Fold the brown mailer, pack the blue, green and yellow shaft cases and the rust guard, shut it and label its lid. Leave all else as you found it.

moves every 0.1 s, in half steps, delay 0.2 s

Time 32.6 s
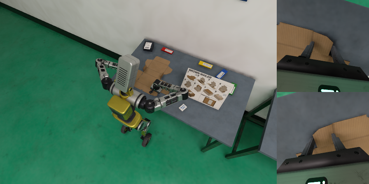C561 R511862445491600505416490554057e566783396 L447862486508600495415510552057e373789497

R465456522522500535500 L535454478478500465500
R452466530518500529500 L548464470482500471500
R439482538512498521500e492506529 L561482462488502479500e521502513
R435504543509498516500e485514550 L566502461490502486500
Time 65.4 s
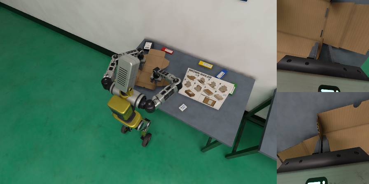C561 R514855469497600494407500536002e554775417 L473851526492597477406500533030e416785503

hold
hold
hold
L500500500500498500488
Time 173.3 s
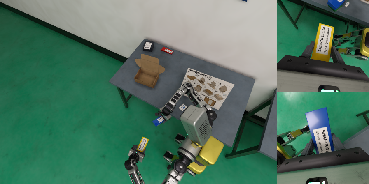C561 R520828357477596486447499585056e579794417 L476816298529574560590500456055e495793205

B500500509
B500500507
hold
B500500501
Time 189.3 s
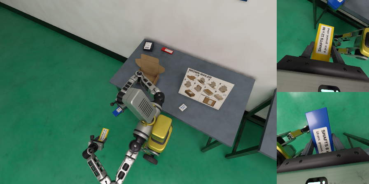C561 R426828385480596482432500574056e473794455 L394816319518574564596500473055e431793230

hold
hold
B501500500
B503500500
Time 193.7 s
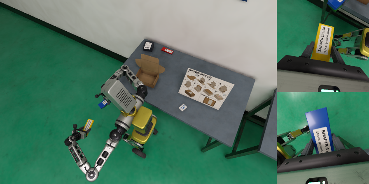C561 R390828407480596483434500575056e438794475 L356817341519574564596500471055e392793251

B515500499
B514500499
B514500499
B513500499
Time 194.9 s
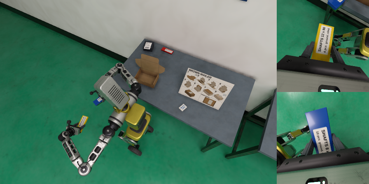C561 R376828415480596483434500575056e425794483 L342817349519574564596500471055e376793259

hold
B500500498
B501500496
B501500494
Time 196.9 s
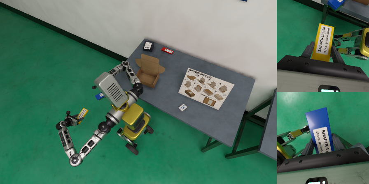C561 R381828428477596486447499585056e439794488 L337816368529574560590500456055e357793274

hold
B501500499
B501500496
B501500494
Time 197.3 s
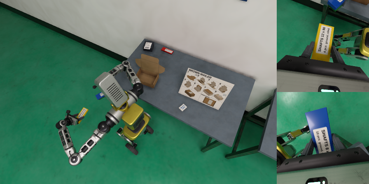C561 R381828428477596486448499585056e440794488 L337816369530574560590500456055e356793276

B501500491
B502500489
B502500487
B502499486
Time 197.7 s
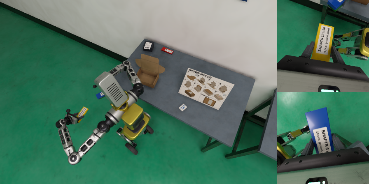C561 R382828430477596487449499586056e442794489 L337816372531574559589500454055e354793277

B502499485
B503500484
B503501483
B503500483
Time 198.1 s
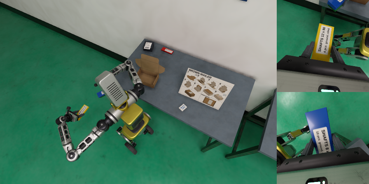C561 R384828434476596488453499588056e446794489 L337816378534574558587500450055e350793282

B502500483
B502500484
B502500485
B502500487
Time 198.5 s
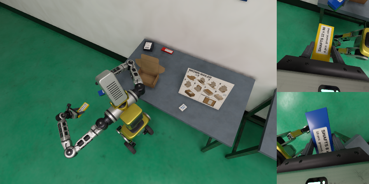C561 R387828438476596489458500591056e451794490 L336816384536574556584500445055e344793288

B502500489
B502500491
B501500493
B501500496
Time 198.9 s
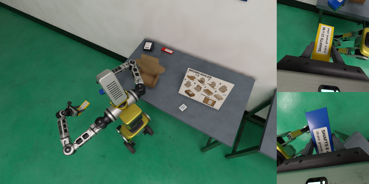C561 R389828440475596490461499592056e455794490 L336816389539574555582500442055e340793293

hold
B500500498
B500500496
B501500494
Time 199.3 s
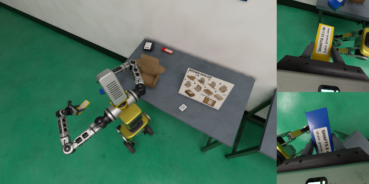C561 R389828441475596490462500593056e457794490 L336817390539574554581500442055e339793295

B502500492
B502500489
B502500487
B502500486
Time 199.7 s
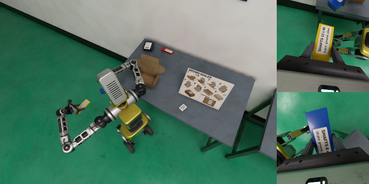C561 R390828443475596491464499593056e458794490 L336817393540574553580500440055e338793297

B502500485
B502500484
B503500483
B503500483
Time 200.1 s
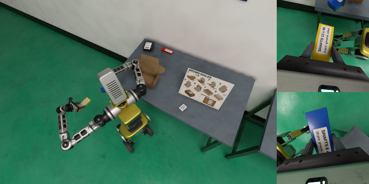C561 R393828446475596492468499595056e463794490 L336817398543574552577500436055e334793302

B503500483
B502500484
B502500485
B502500487
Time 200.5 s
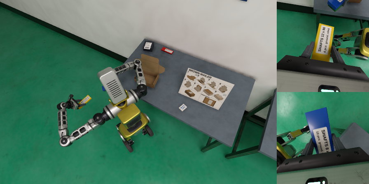C561 R396828449474596493473499596056e468794490 L337816405545574549574500433055e330793308

B502500489
B502500491
B501500493
B500500495
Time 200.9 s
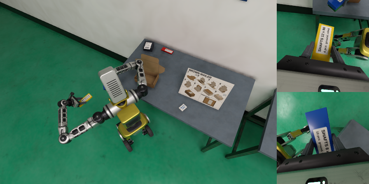C561 R398828451474596494477500597056e472794490 L338817409547574548571500430055e327793314

hold
B500500499
B501500497
B501500494
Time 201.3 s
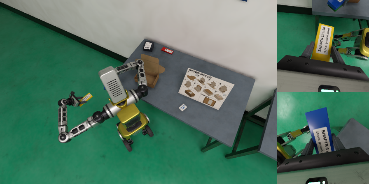C561 R399828452474596495478499598056e474794490 L338816410547574547570500429055e326793316

B502500491
B502500489
B502500488
B502500486
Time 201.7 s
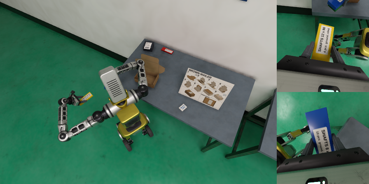C561 R400828453474596495480499598056e475794489 L339816413548574546569500428055e324793318

B502500485
B503500484
B503500483
B503500483
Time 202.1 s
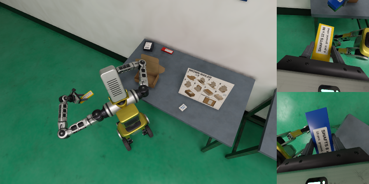C561 R403828456474596496484499599056e480794489 L340816418550574544566500425055e322793324

B502500483
B502499484
B502499485
B502500487
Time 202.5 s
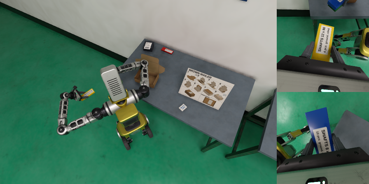C561 R407828459474596498489500599056e485794488 L342817424553574541562500421055e319793331

B502501489
B502500491
B501500493
B501500495
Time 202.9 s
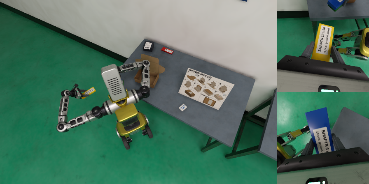C561 R409828461473596498493499600056e489794487 L343816429554574539559500419055e316793337

hold
B500500499
B500500497
B501500494
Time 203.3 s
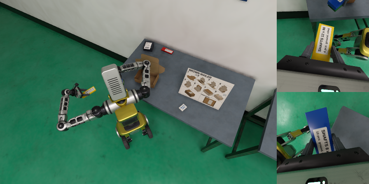C561 R410828462473596499494500600056e490794486 L344817430555574539558500418055e316793339

B501500492
B502500490
B502500487
B502500485
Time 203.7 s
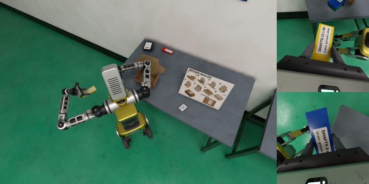C561 R412828462473596499496500600056e492794486 L345817433555574538556500417055e315793341

B502500485
B503500484
B503500483
B503500483
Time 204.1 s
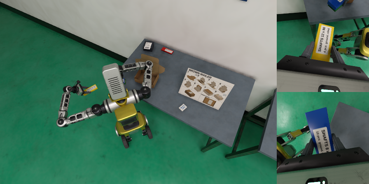C561 R415828464473596501500499600056e496794484 L347816438557574535553500415055e313793347

B502500484
B502500484
B502500485
B502500487
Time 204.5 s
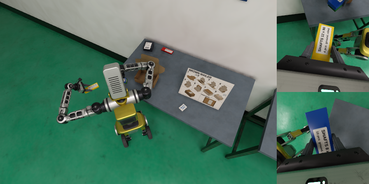C561 R419828467473596502505500600056e501794483 L349817443559574532548500412055e311793355

B502500489
B502500490
B501500492
B501500495
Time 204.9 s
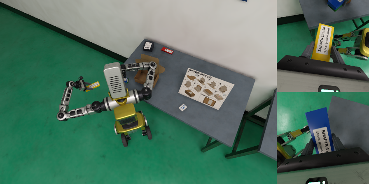C561 R422828468474596503509499600056e505794481 L352816448560574530545500411055e310793361

hold
B500500499
B500500497
B501500494
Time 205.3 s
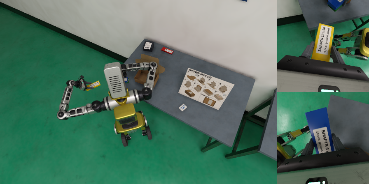C561 R423828469474596503510500599056e506794480 L352817449560574529544500410055e310793363

B502500492
B502500490
B502500488
B502500486
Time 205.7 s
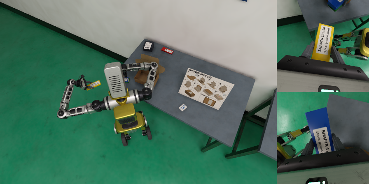C561 R425828470474596504512499599056e507794479 L353817451561574528542500409055e309793366

B502500484
B502500483
B503500483
B503500484
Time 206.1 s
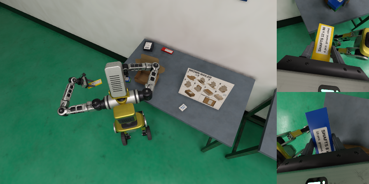C561 R428828471474596505517499599056e511794477 L356817456562574525538500407055e309793372

B503500484
B502499484
B502499485
B502500486
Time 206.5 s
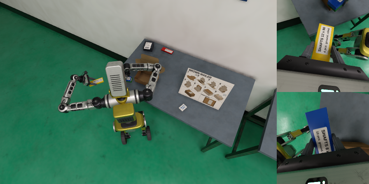C561 R433828473474596506522499598056e516794475 L360817461563574522533500406055e308793380

B502501488
B502500491
B501500493
B500500495
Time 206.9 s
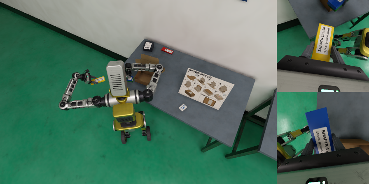C561 R436828474474596507525500597056e519794472 L363817465564574520530500404055e308793386

hold
B501500499
B501500497
B501500494
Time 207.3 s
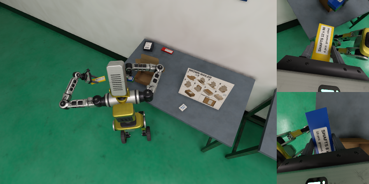C561 R437828474475596508527499596056e521794471 L364816466564574519528500404055e308793388

B501500492
B502500490
B502500487
B502500486
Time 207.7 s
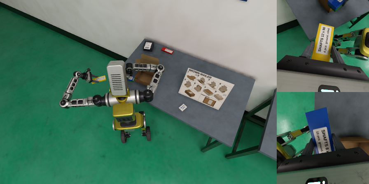C561 R439828474475596508528499596056e522794471 L365816468564574518527500404055e308793391

B502500485
B503500484
B503500483
B503500483
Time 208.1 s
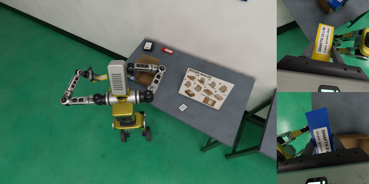C561 R442828475475596509532499595056e525794468 L369816472565574515522500403055e308793397

B502500483
B502500484
B502500485
B502500487
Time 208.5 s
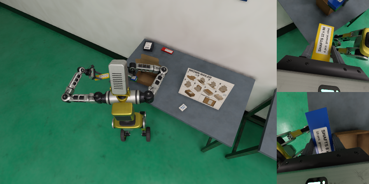C561 R447828476476596510537500593056e529794465 L373817476566574512517500402055e309793405

B502500489
B502500491
B501500493
B501500495
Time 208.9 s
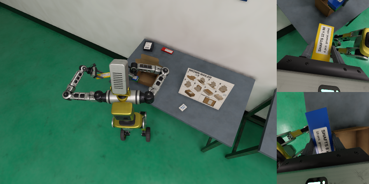C561 R450828476476596511541499591056e532794462 L377816480566574509514500401055e310793411

hold
B500500498
B500500497
B501500494
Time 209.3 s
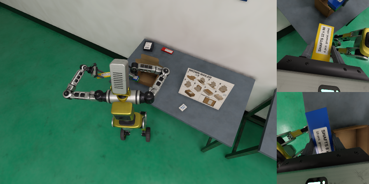C561 R451828477476596512542500591056e534794461 L378817481566574508512500401055e310793413

B501500492
B502500489
B502500488
B502500486
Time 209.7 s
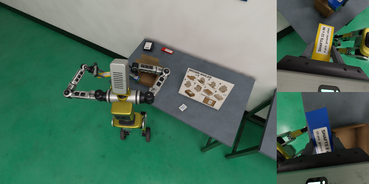C561 R453828477476596512544500590056e535794460 L380817482566574507511500401055e310793416

B502500485
B503500483
B503500483
B503500483
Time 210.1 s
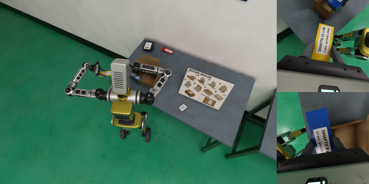C561 R457828477477596513548499588056e538794456 L384816486567574504506500400055e312793422

B502500484
B502499484
B502499485
B503500487
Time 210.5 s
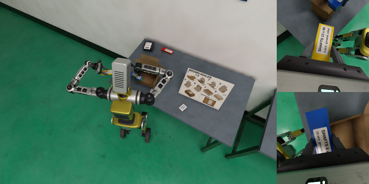C561 R462828477478596514552500585056e541794452 L389817489567574501501500400055e314793429

B502501489
B501500490
B501500492
B501500495
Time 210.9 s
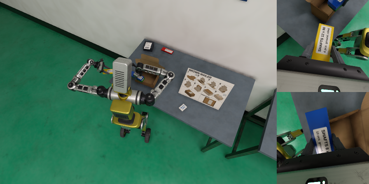C561 R465828477478596515555500583056e544794449 L393817492567574498497500400055e316793435

hold
B500500499
B501500496
B501500492
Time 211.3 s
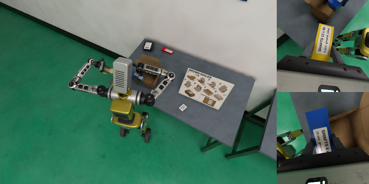C561 R466828477478596515556500583056e545794448 L394817493567574497496500400055e316793438

B502500489
B502500486
B503500483
B503500481
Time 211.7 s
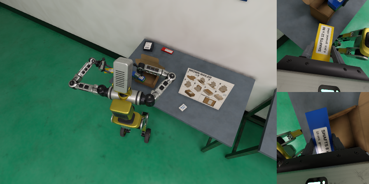C561 R468828477479596516558499581056e546794446 L397816495567574496494500400055e317793441

B503500478
B504500476
L501498498 B504500475
B504500474
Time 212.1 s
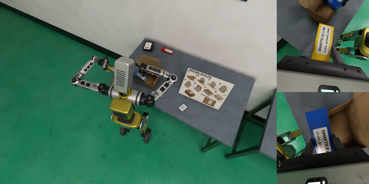C561 R474828476480596517563499578056e549794441 L404816498566574492487500401055e321793449

L500498500 B504500472
B505500472
B505499473
B504499473
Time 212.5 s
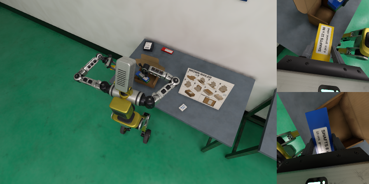C561 R481828475481596519569499572056e553794434 L413817503565574486479500402055e326793460

B504500474
B504500475
R500496500 B503500477
B503500479
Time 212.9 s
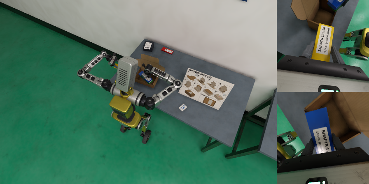C561 R488828473483596520575499566056e557794426 L423816506564574481472500404055e333793471

B503500482
L498498499 B503500485
B502500488
B501500490
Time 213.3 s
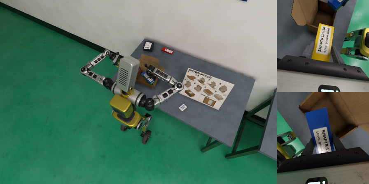C561 R493828471484596521579499562056e559794420 L430817508563574477466500406055e338793479

B501500494
hold
hold
hold
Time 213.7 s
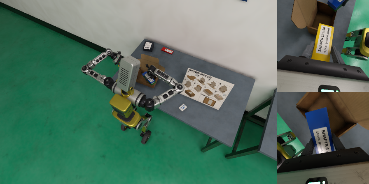C561 R496828470484596522580499560056e560794417 L433817509562574476464500407055e341793482

hold
hold
R494502519500486500500
R486510542500472500500
R482516559500458500500
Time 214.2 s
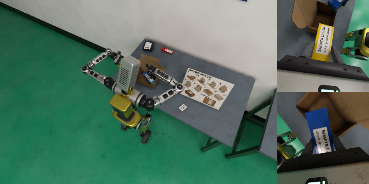C561 R495828470484596522580499560056e560794417 L433817509562574476464500407055e341793482

R480518565500450500500
R478524566500452500500
R479530563500462500500
R486532542502478501500
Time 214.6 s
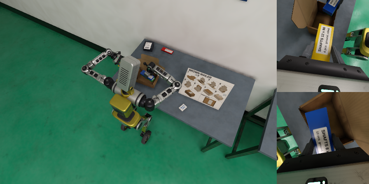C561 R492832482479597515560500580056e554797425 L433817509562574476464500407055e341793482

R494530519
R499516504
R500502500
hold
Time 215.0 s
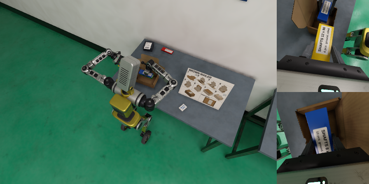C561 R489839491476597511544500590056e549800432 L433817509562574476464500407055e341793482

hold
hold
R501522498
R501548498
R501560496
